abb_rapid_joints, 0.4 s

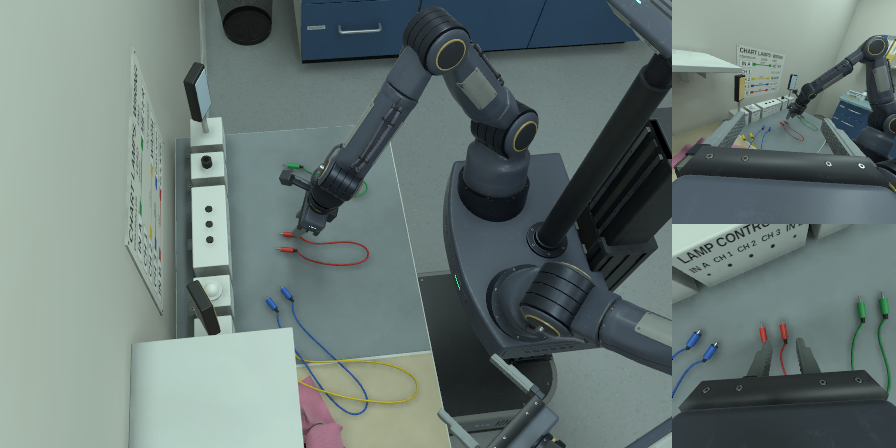R joints -28 42 -11 106 -52 32 80, 508 -99 66, 35 -12 -93, -31 -95 0, 34. L joints -40 -48 -72 109 25 77 90, 285 370 334, 58 -81 -7, -80 -58 12, 110. Torso joints 505. Base. Camera 570 619 1348, -10 -48 -87, -99 13 4
T_ROB_R: MoveAbsJ [-28.2,41.8,-11.1,106.1,-51.9,31.5,79.6], vmax, fine, tool0;
T_ROB_R: g_MoveTo 34.1;
T_ROB_L: MoveAbsJ [-40.4,-47.7,-72.1,108.8,24.6,76.6,89.7], vmax, fine, tool0;
T_ROB_L: g_MoveTo 110.0;
Set_torso [504.8];
Set_base [0.0,0.0,0.0];

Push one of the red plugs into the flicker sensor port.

T_ROB_R: MoveAbsJ [-28.2,41.9,-11.2,106.1,-52.0,31.4,79.6], vmax, fine, tool0;
T_ROB_R: g_MoveTo 31.1;
Set_base [-0.1,0.0,0.0];
